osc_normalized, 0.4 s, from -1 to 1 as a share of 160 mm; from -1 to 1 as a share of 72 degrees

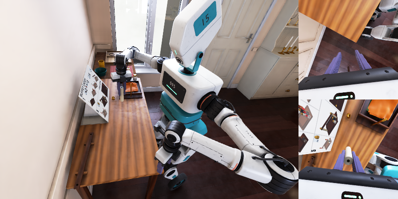R 342 -295 194, 1 0 -100, -100 4 -1, 25. L 340 280 178, 0 0 -100, -94 -33 0, 55. Base. Camera 601 499 837, -41 -65 -64, -88 47 9

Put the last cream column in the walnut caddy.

[-0.451, -0.504, 0.182, 0.002, 0.002, 0.005, 1.00, 0.000, 0.000, 0.000, 0.000, 0.000, 0.000, 0.14, 0.000, 0.000, 0.000]
